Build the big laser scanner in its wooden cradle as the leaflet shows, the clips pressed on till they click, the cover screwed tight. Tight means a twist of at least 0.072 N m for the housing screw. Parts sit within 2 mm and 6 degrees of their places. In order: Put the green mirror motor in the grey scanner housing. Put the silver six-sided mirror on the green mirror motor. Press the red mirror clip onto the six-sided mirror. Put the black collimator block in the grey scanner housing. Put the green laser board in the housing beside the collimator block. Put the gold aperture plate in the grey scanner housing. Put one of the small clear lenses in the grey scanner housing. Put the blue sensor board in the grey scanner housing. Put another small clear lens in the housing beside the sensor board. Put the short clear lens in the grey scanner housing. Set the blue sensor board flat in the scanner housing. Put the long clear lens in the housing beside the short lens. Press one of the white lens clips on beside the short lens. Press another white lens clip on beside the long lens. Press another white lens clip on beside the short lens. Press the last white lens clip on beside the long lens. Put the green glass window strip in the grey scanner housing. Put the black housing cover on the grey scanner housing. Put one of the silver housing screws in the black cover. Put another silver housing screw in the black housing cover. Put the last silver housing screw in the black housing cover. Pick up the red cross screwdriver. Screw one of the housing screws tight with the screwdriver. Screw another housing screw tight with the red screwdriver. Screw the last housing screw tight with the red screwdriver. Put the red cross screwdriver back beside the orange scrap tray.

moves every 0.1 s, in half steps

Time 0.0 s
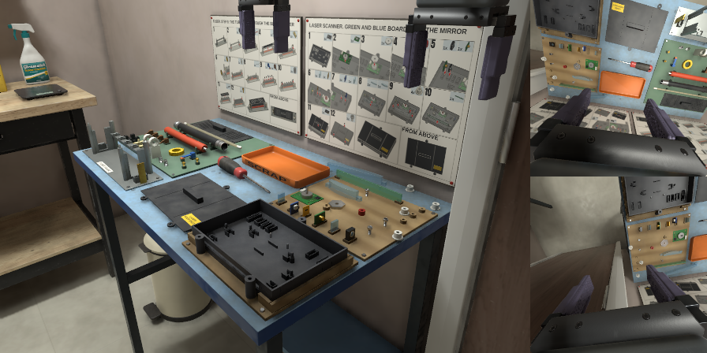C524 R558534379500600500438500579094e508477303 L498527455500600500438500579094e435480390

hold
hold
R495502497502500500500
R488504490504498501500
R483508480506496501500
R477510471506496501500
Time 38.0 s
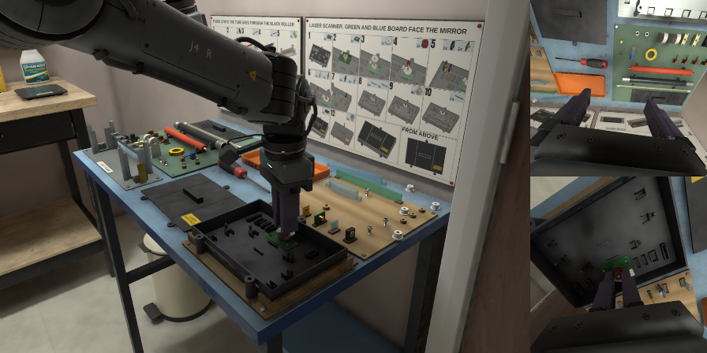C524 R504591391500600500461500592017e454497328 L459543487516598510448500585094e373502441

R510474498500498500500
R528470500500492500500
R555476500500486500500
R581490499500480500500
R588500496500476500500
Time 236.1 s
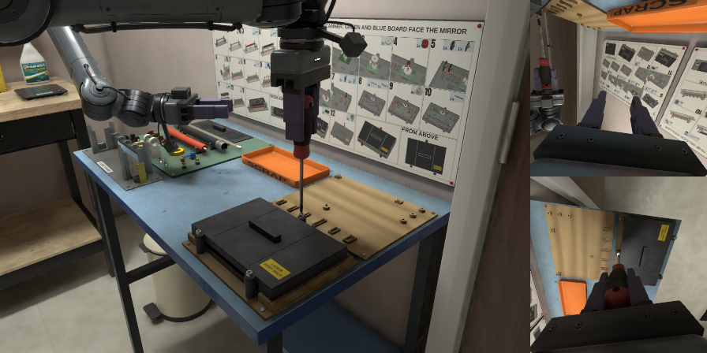C524 R511553397500600500443500418032e436498351 L478558462599500488512500599044e373495494

R502512502500508500500
R502508500500546500500
R500504500500590500500
R498504500500610498500
R498504500500614498500
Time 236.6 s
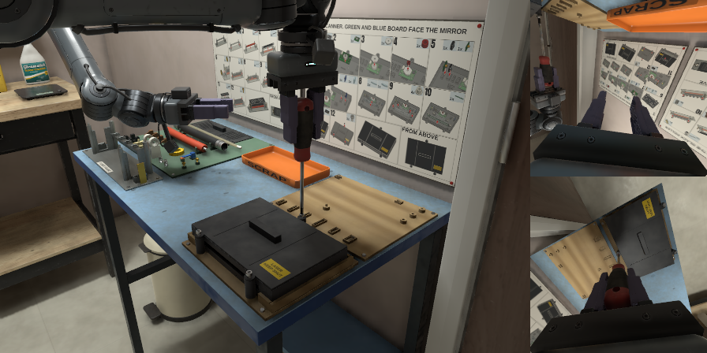C524 R511554397500600500404500471032e438498345 L478558462599500488512500599044e373495494

R500504500500614500500
R500504500500614500500
R498504500500614500500
R498504500502614500500
R498504500502614500500
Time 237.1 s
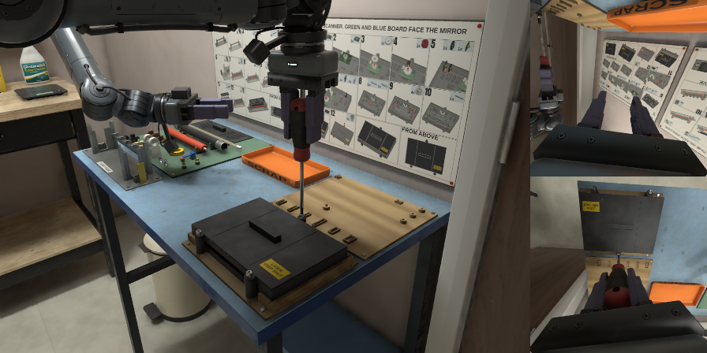C524 R512554397500600500428500570032e442498339 L478558462599500488512500599044e373495494

R498504500500614500500
R498504500500614500500
R498504500500614500500
R498504500500614500500
R498504502500614502500
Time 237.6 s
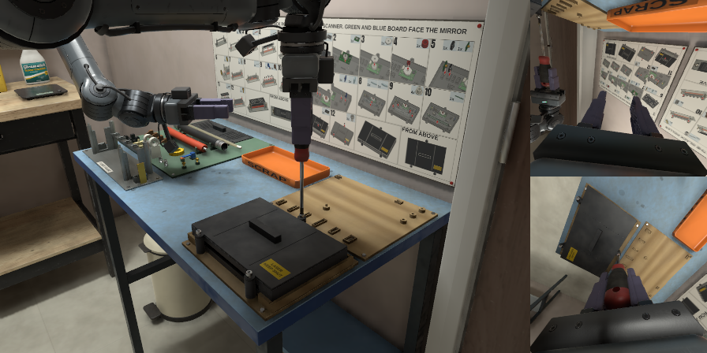C524 R512555397500600499527500596032e449498333 L478558462599500488512500599044e373495494

R498504502502614500500
R498504502502614500500
R498504502502614500500
R498504502502612500500
R498504502502614500500
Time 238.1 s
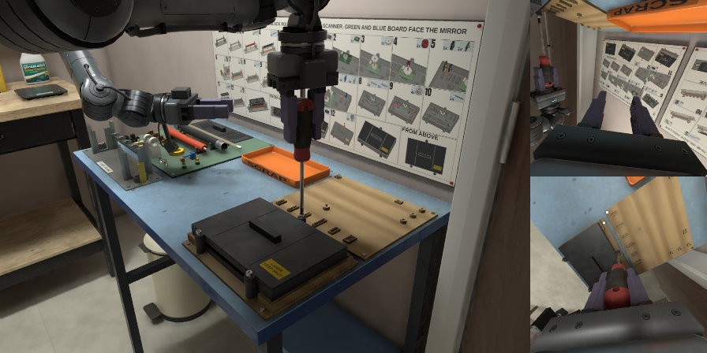C524 R512555397500600500597500523032e458499330 L478558462599500488512500599044e373495494

R498504502502614500500
R500504502502614500500
R498504502502606500500
R498496502502566500500
R498490502500516500500
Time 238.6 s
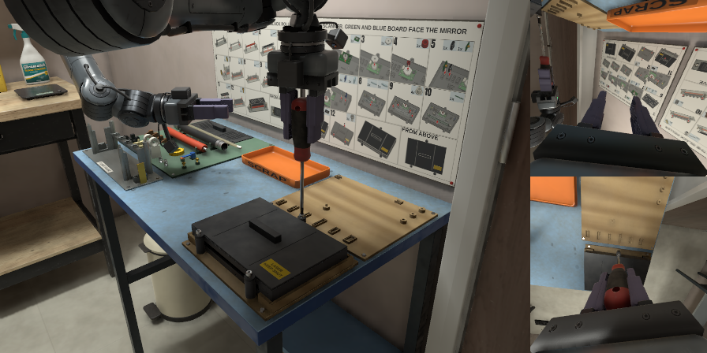C524 R511554397500600500583500444032e466499329 L478558462599500488512500599044e373495494

R500490502500458500500
R500496500500412500500
R498500500500392500500
R500500500502388500500
R500498500502388500500
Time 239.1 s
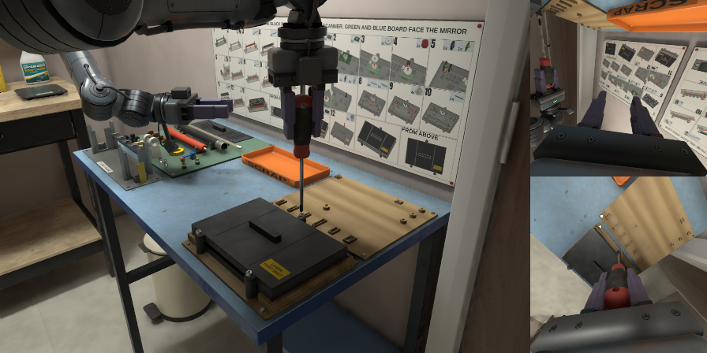C524 R512553397500600500596500527032e460499329 L478558462599500488512500599044e373495494

R500500500500388500500
R500500500500388500500
R500500500500388500500
R500500500500388498500
R502498500500388498500
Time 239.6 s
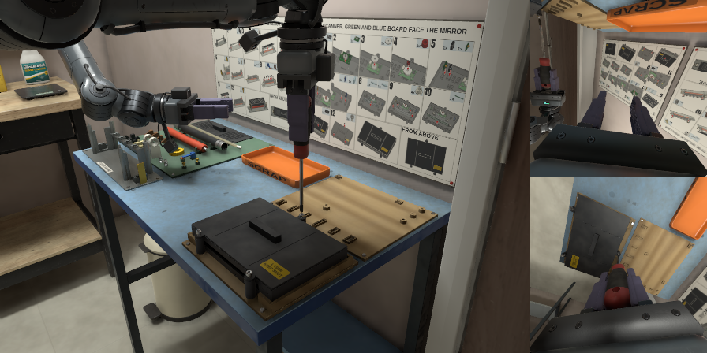C524 R511553397500600500522500598032e451498332 L478558462599500488512500599044e373495494

R500498500500388500500
R498500500500388500500
R500500500500388500500
R502500498500388500500
R500500500500388500500
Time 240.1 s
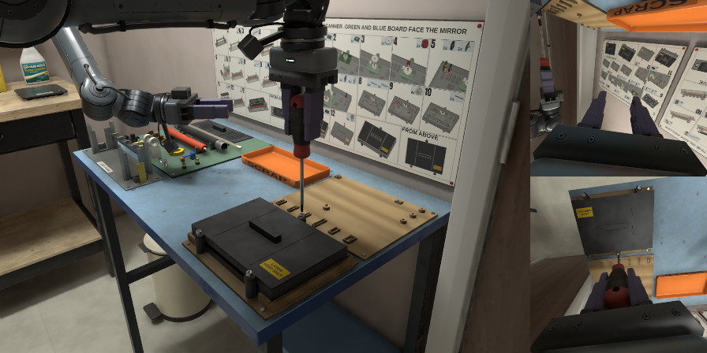C524 R512553397500600500425500566032e443498337 L478558462599500488512500599044e373495494

R498500500500388500500
R500500500500388500500
R502500500500388498500e490500516
R502500500500388498500
R500500498498388500500
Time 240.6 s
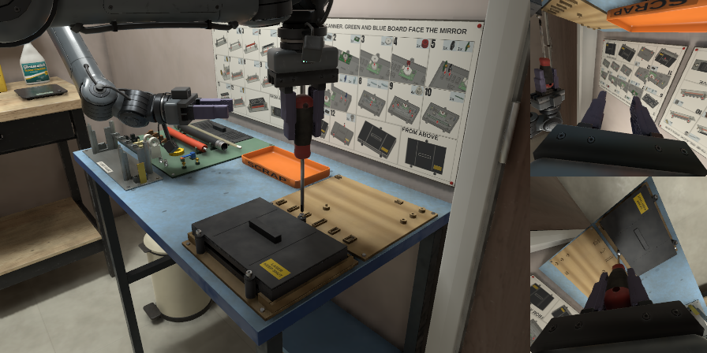C524 R512553397500600500406500466032e439498343 L478558462599500488512500599044e373495494

R500500500498388500500
R500498500500396500500
R500498500500436500500
R500500502500476500500
R502500500
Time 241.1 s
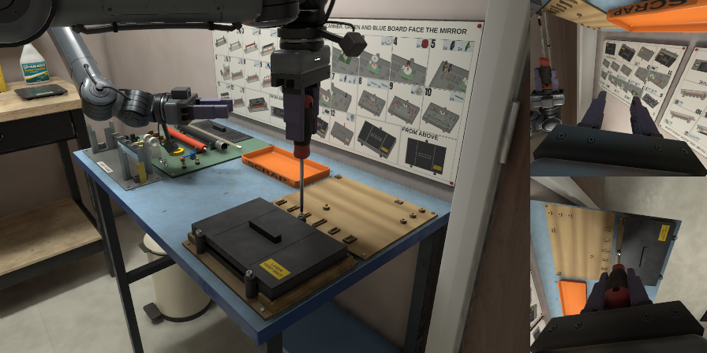C524 R511553397500600500444500417032e437498348 L478558462599500488512500599044e373495494

hold
R500500500
R500506500
R500512500500508500500
R500510500500548500500
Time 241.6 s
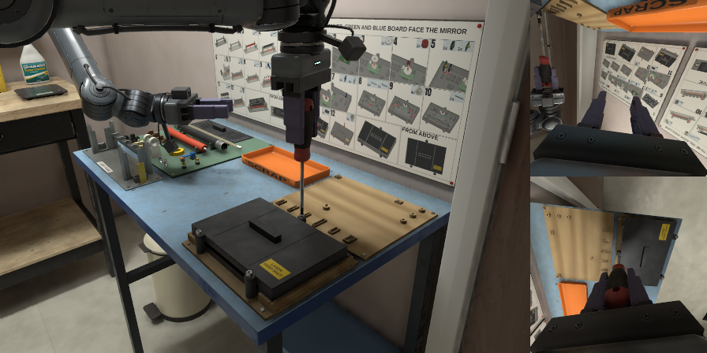C524 R512555397500600500438500422032e437498347 L478558462599500488512500599044e373495494

R500506500502590500500
R500504500502610500500
R498504500500614500500
R498504500500614500500
R498504500500614500500
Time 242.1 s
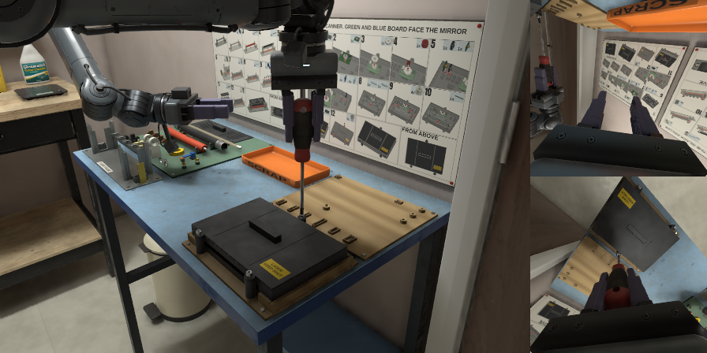C524 R512555397500600500401500513032e440498342 L478558462599500488512500599044e373495494

R498504500500614498500
R498504500500614500500
R498504500500614500500
R498504500500614500500
R498504500500614500500
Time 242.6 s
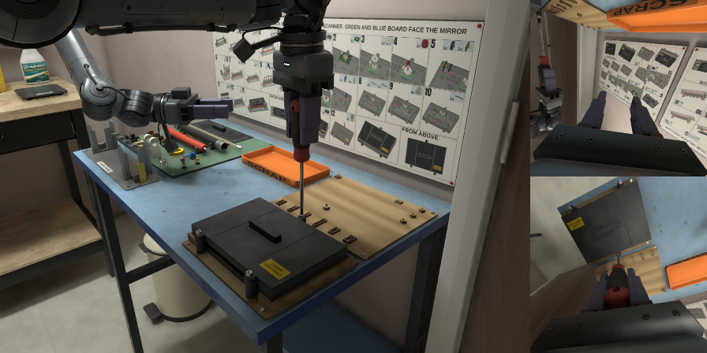C524 R512555397501600500464500593032e446498335 L478558462599500488512500599044e373495494

R498504500500614502500
R498504502500614500500
R496504503500614500500
R498506500502614500500
R498506502502614500500
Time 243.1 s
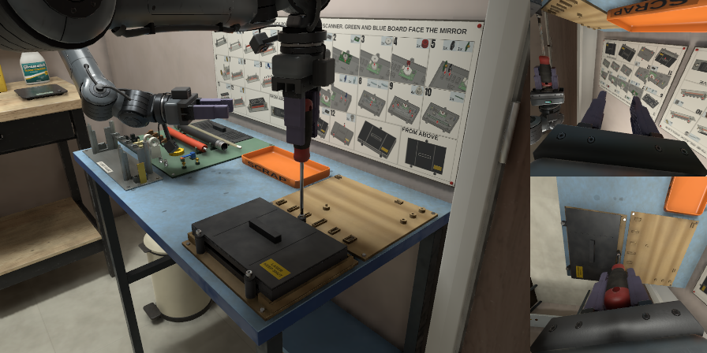C524 R512555397500600500565500576032e454499331 L478558462599500488512500599044e373495494

R498506502502614500500e534504497
R498506502502614500500
R498506502502614500500
R498506502502614500500
R498506502502614500500
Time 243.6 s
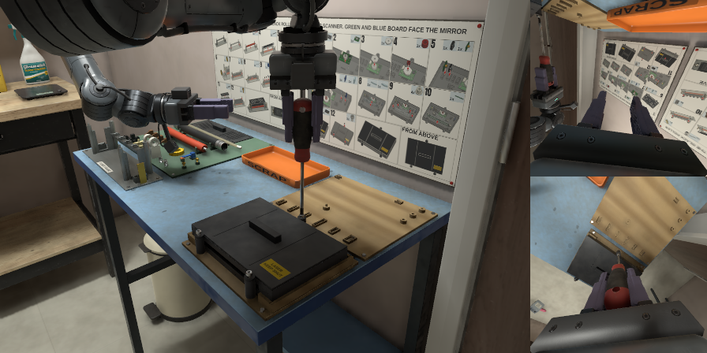C524 R512555397500600500598500480032e465499330 L478558462599500488512500599044e373495494

R498504502500606500500e511502504
R498498502500566500500
R498492502502516498500
R498490502502458500500
R500494502500410500500
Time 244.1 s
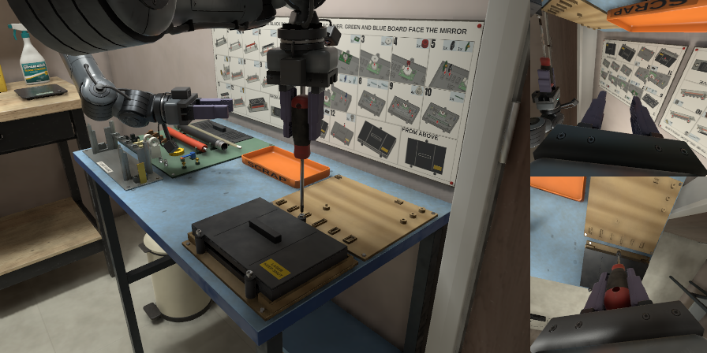C524 R512553397500600500594500465032e467499329 L478558462599500488512500599044e373495494

R498500500500390500500
R498500500500388500500
R500498500500390500500
R502498500500388500500
R500500500500388500500
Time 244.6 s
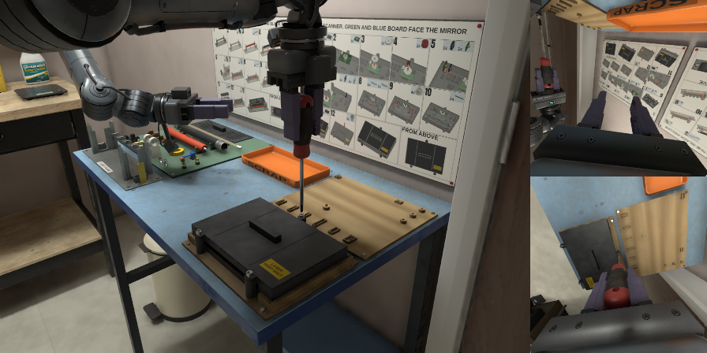C524 R511553397500600500576500565032e458499330 L478558462599500488512500599044e373495494

R498500500500388500500
R498500498500388500500
R500500498500388500500
R500500500500388500500
R500500500500388500500
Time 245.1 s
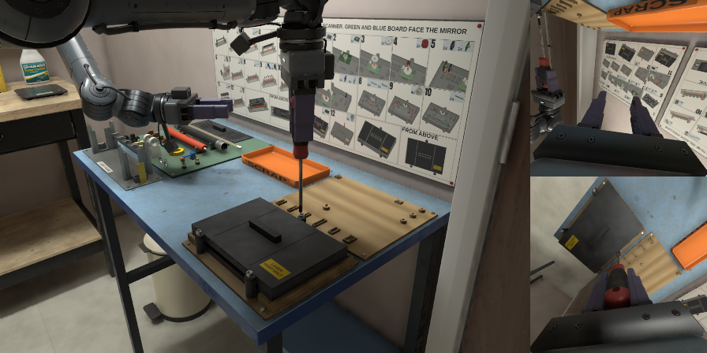C524 R511554397500600500479500598032e449498333 L478558462599500488512500599044e373495494

R500500498500388500500
R500500498500388500500
R502500500500388500500
R502500500500388500500
R500500500500388500500e484500515
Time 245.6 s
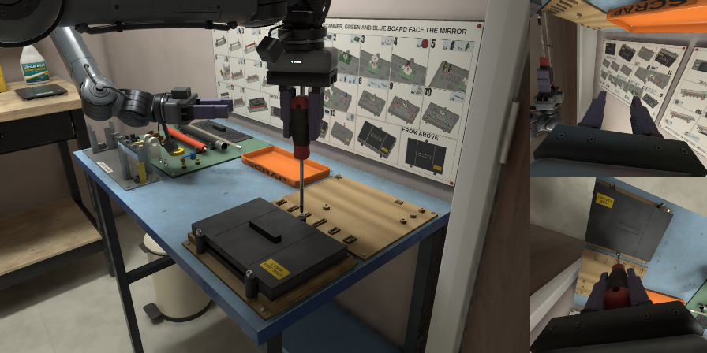C524 R511554397500600500404500529032e442498339 L478558462599500488512500599044e373495494

R500498500500388500500
R502498500500388500500
R502500500500388500500
R500500500500388500500
R500500500500396500500
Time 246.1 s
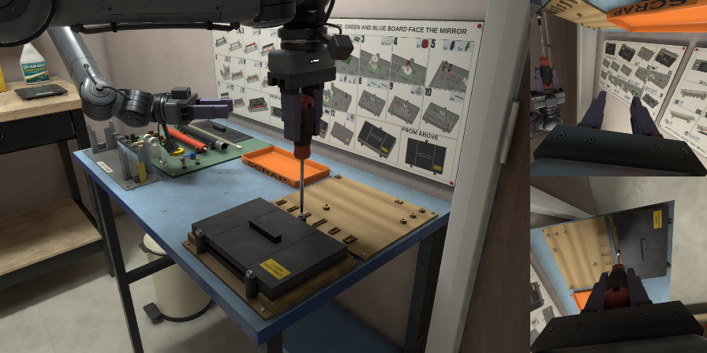C524 R511553397500600500429500430032e438498345 L478558462599500488512500599044e373495494

R500500500500436500500
R500500500500478500500
hold
hold
R502506502
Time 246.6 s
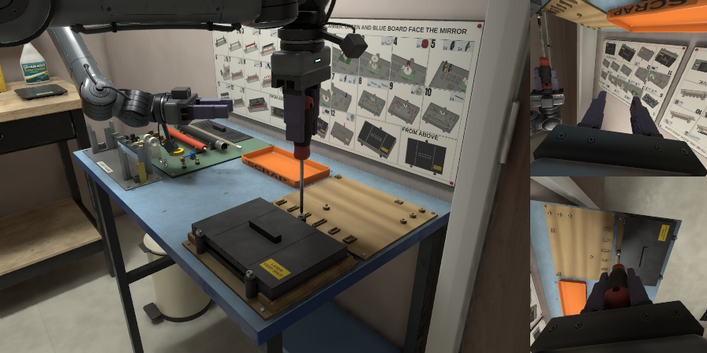C524 R511554397500600500443500418032e437498347 L478558462599500488512500599044e373495494

R502512502500508500500
R502508500500548500500
R500504500502590498500
R498504498500608498500
R498504500500614498500
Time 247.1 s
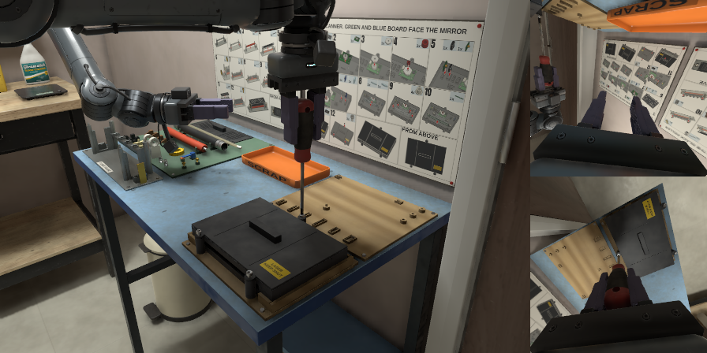C524 R512555397500600500404500470032e439498344 L478558462599500488512500599044e373495494

R498504500500616500500
R498504498500614500500
R498504500500612500500
R496504501500614500500
R496504501500614500500
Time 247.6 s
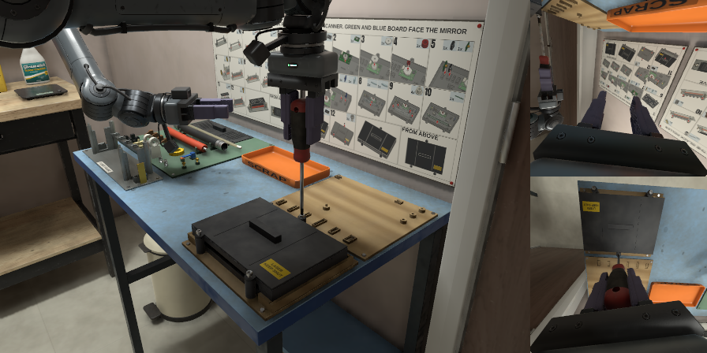C524 R512555397500600500428500570032e444498337 L478558462599500488512500599044e373495494

R496504501500614500500
R496504503500614500500
R498504502500614502500
R498504502500614502500
R498504502502614500500e531504493
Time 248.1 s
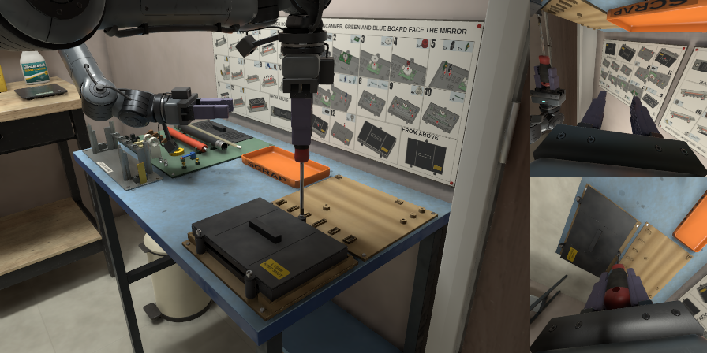C524 R512555397500600499527500596032e452499332 L478558462599500488512500599044e373495494

R496504503502614500500
R499504504502614500500
R499504504502614500500
R499504504502616500500
R499504504502614500500
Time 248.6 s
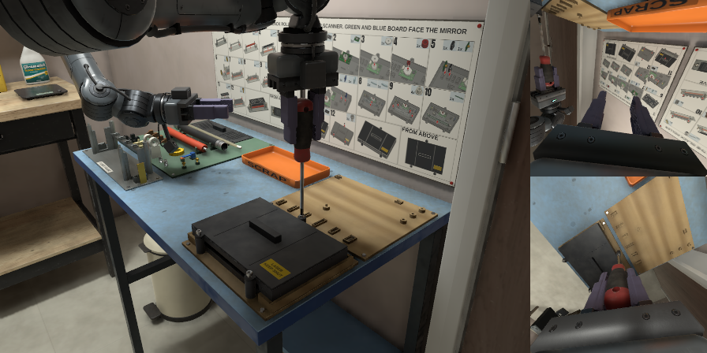C524 R512555397500600499597500522032e463499330 L478558462599500488512500599044e373495494

R498504502502614500500
R498506502502614500500e511502504
R500504502502606500500e499502504
R498498502502566498500e494500501
R498490502502518498500
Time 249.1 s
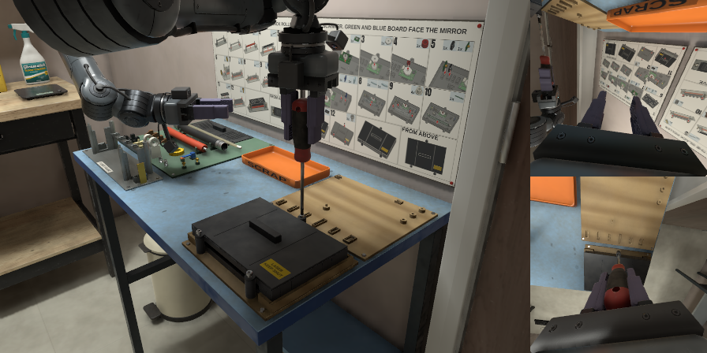C524 R512555397500600499583499445032e468499329 L478558462599500488512500599044e373495494

R498490502502458500500
R500494502500410502500
R496500501500392500500
R498500500500388500500
R498500500500388500500
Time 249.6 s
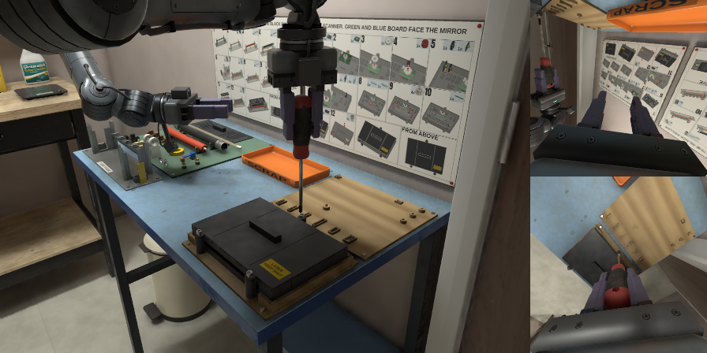C524 R511554397500600500596500528032e461499330 L478558462599500488512500599044e373494494

R500500500502388500500
R500500500500388500500
R498500500500388500500
R500498498500388500500
R498500498500388500500
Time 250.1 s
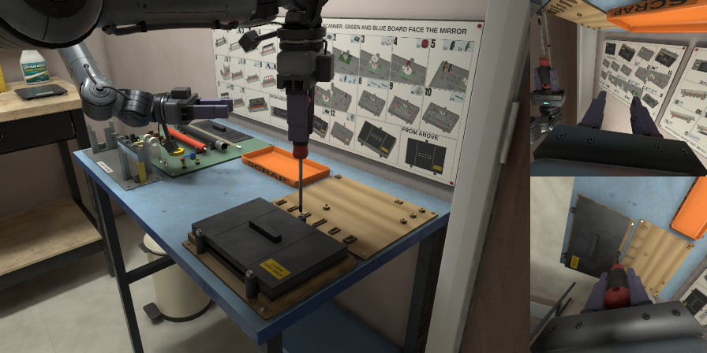C524 R511554397500600500522500598032e451498332 L478558462599500488512500599044e373494494

R500500498500388498500
R502500498500388500500
R502500498500388500500
R500500500500388500500
R500498500500388500500
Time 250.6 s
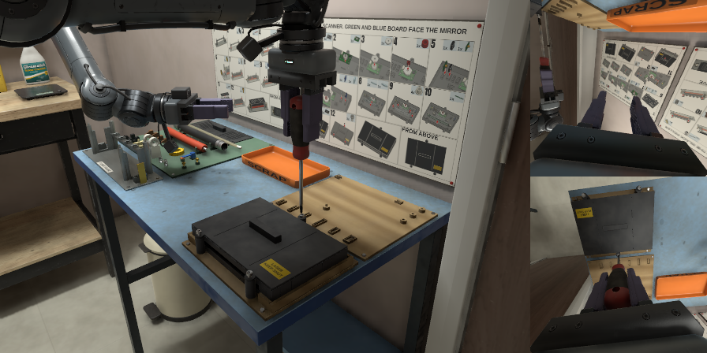C524 R511554397500600500425500566032e444498337 L478558462599500488512500599044e373494494

R502498498500388500500
R502500498500388500500
R500500500500388500500
R502500502500388500500
R502500500500388500500
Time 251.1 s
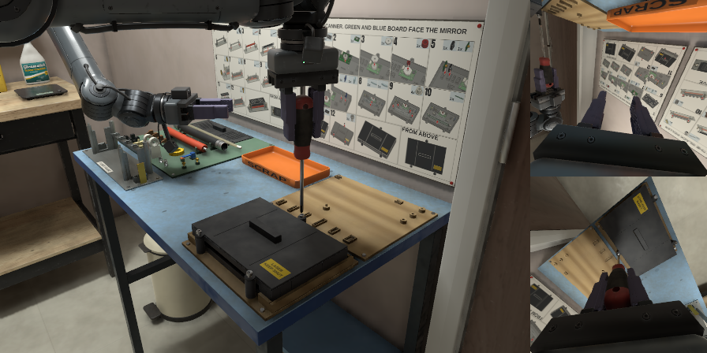C524 R512554397500600500406500465032e438498344 L478558462599500488512500599044e373494494

R502500500500388500500
R500500500500396498500
R500498502500436498500
R502498500500478500500
hold
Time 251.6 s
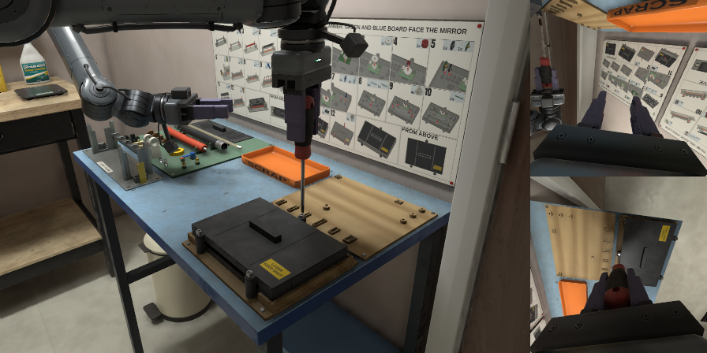C524 R512554397500600500443500418032e437498349 L478558462599500488512500599044e373494494

hold
R498508500
R498514498500508500500
R498510498500546500500
R498504500500590500500
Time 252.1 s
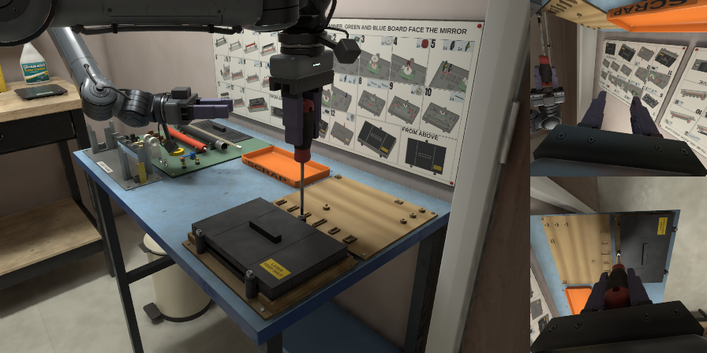C524 R512555397500600500425500434032e437498347 L478558462599500488512500599044e373494494

R498504500500610500500
R498504500500614500500
R498504500500614500500
R496504501500614500500
R496504501500614500500
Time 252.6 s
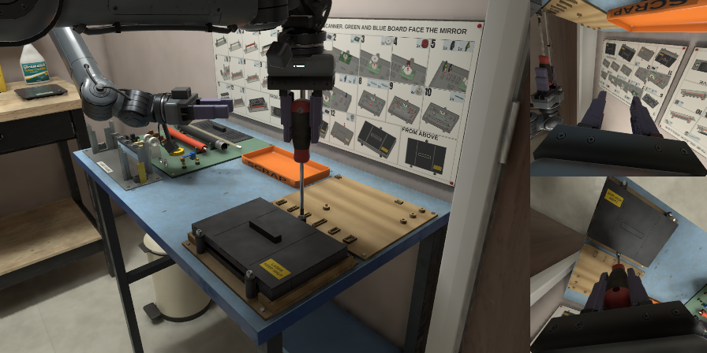C524 R511555397500600500406500534032e441498339 L478558462599500488512500599044e373494494

R496504501500614500500
R496504503500614502500
R496506503502614502500
R496506503502614502500
R496506503502614502500e529504489
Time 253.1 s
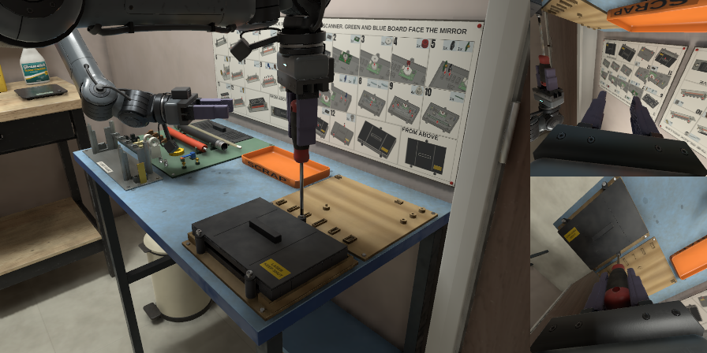C524 R511555397501600500485500599032e447498334 L478558462599500488512500599044e373494494

R497506505500612502500
R497506505500612502500
R497506505502614500500
R496506503502614500500
R498506502502614500500
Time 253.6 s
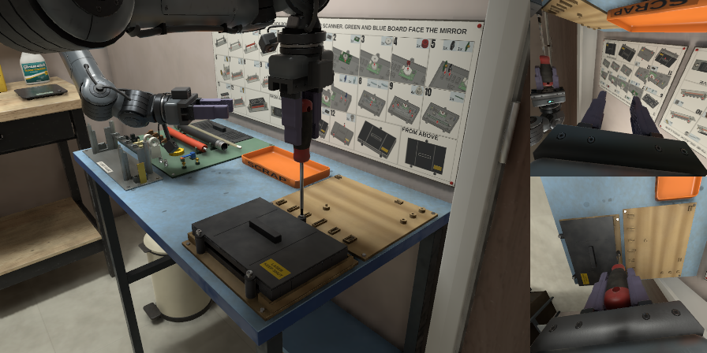C524 R512555397500600499579500561032e458499331 L478558462599500488512500599044e373495494

R499506504502616500500
R498506502502614500500
R498506502502614500500
R500506502502614500500e513504506
R500504502502606500500e499504506
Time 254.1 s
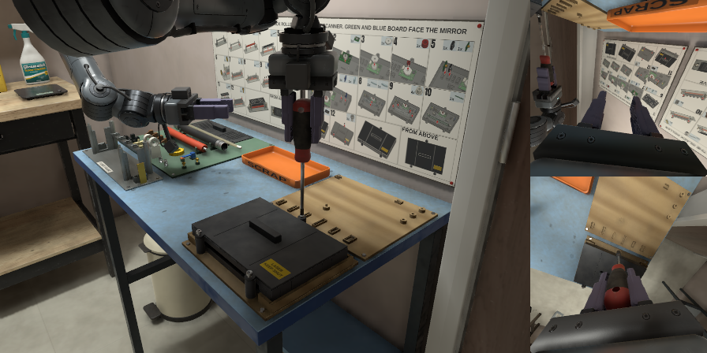C524 R512555397500600499592500460032e467499330 L478558462599500488512500599044e373495494

R498498502502566498500
R498492502502516498500
R498490502502458500500
R500494502502410502500
R498500500500392500500
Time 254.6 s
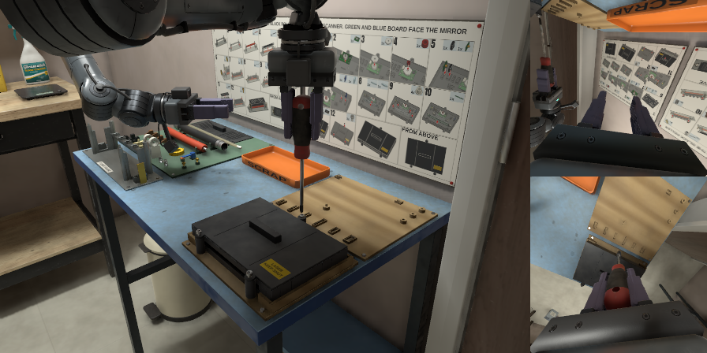C524 R512554397500600500599500485032e465499329 L478558462599500488512500599044e373495494

R498500500500388500500
R500498500500388500500
R498500500500388500500
R498500500500388500500
R498500498500388500500
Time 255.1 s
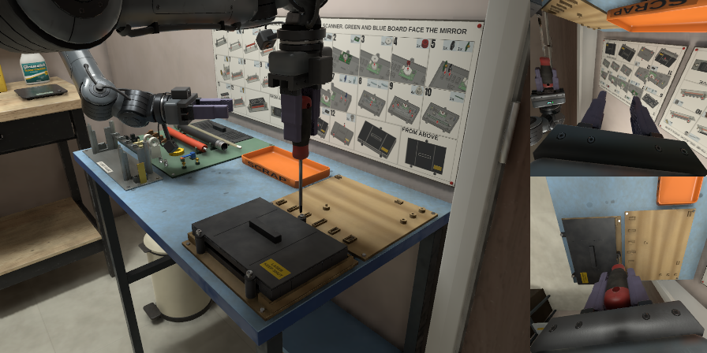C524 R511554397500600500560500580032e456499331 L478558462599500488512500599044e373495494

R500500498500388500500
R500500498500388500500
R500498500500388500500
R500500498500388500500
R500500498500388500500
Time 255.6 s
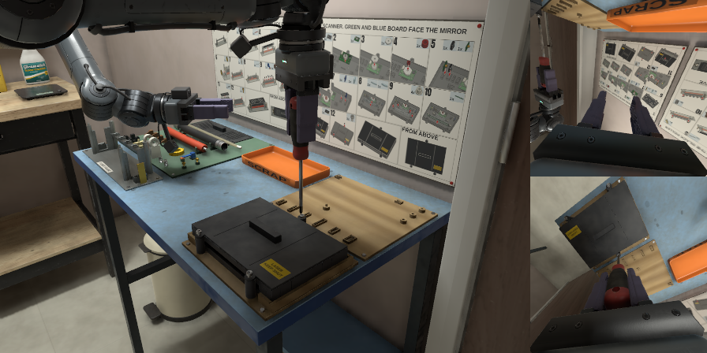C524 R511554397500600500459500591032e447498334 L478558462599500488512500599044e373495494

R500500500500388500500
R500500500500388500500
R502500498500388500500
R502500498500388500500e481498519
R502498500500388500500
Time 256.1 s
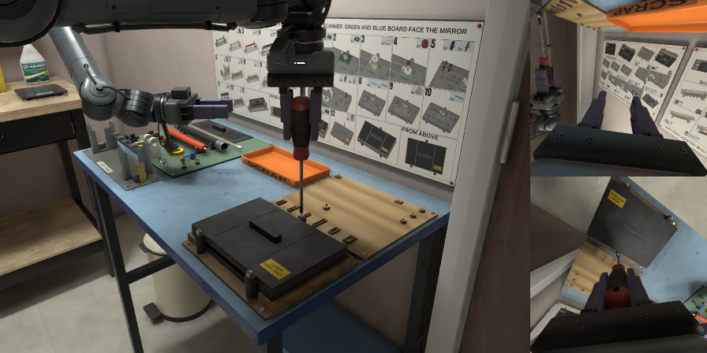C524 R511554397500600500400500507032e441498340 L478558462599500488512500599044e373495494

R502498500500388500500
R502500500500388500500
R500500500500388500500
R500500500500396500500
R502500500500436500500
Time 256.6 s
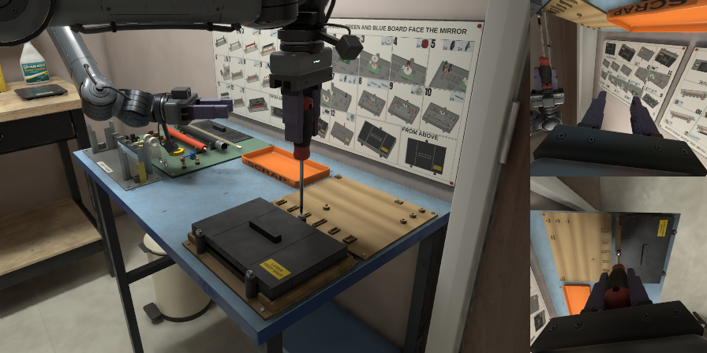C524 R511554397500600500440500420032e437498347 L478558462599500488512500599044e373494494

R502500500500478500500
hold
hold
R500506500
R500510500500508500500
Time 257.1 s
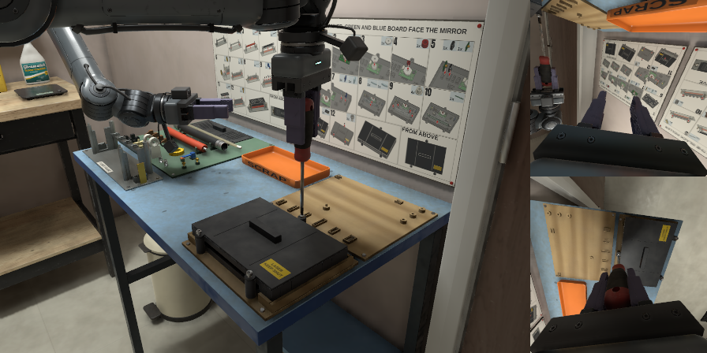C524 R512555396500600500443500418032e437498348 L478558462599500488512500599044e373494494

R500508500500548500500
R498504500500590500500
R498504500500608500500
R498504500500612500500
R496504501500616500500
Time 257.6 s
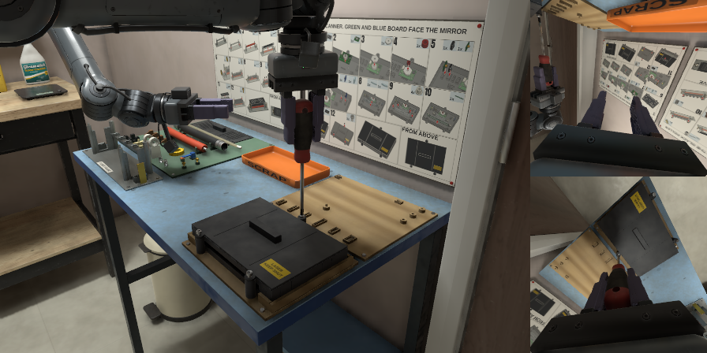C524 R512555397500600500400500491032e440498342 L478558462599500488512500599044e373494494

R496504501500614500500
R496504501500612500500
R496504501500614500500e523502476
R496504501500614500500
R496504501502614502500
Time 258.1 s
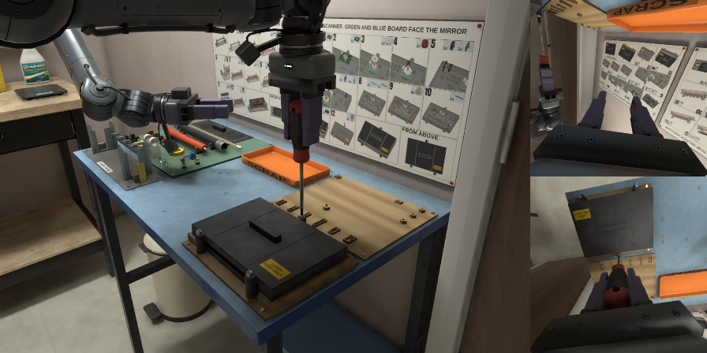C524 R511555397501600500445501583032e445498335 L478558462599500488512500599044e373495494

R496504503500614502500
R497504505500614502500
R498504502502614502500
R498504502502612502500
R499504504502614502500
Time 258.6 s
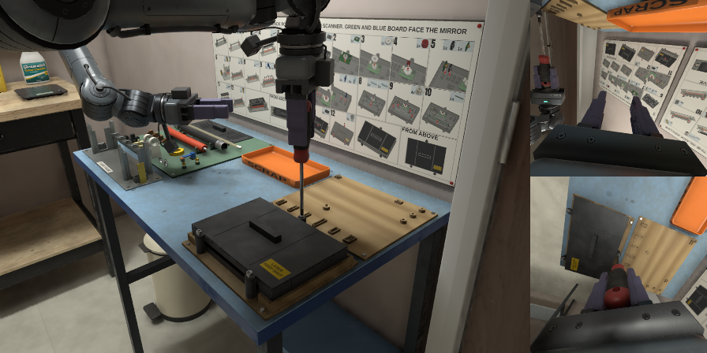C524 R512555397500600500547500588032e453499332 L478558462599500488512500599044e373495494

R499504504502614502500
R499504504502612500500e536502498
R499504504502614500500
R500504502502614500500
R498504502502614500500
